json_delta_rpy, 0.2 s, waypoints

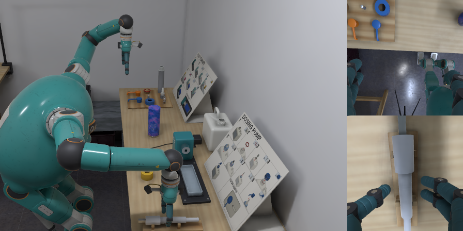R 430 -529 53, 0 1 -100, 8 100 1, 46, tips 0 -31 145, 12 32 146, -12 32 146. L 334 348 274, 0 0 -100, 0 -100 0, 126, tips 0 75 145, 12 -74 147, -12 -74 147. Base. Camera 246 -1450 938, 17 87 -46, 98 -16 6

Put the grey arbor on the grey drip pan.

{"right": {"position": {"x": 0.2, "y": 0.3, "z": -9.7}, "rotation": {"roll": 0.0, "pitch": -0.1, "yaw": -0.2}, "grip": 0.34, "thumb": {"thumb_x": 0.0, "thumb_y": 0.2, "thumb_z": 0.2}, "index": {"index_x": 0.0, "index_y": -2.4, "index_z": 0.2}, "middle": {"middle_x": 0.0, "middle_y": -2.4, "middle_z": 0.2}}, "left": {"position": {"x": 0.5, "y": -0.8, "z": 0.1}}, "base": {"forward": 0.0, "left": 0.2, "turn_left": 0.0}}
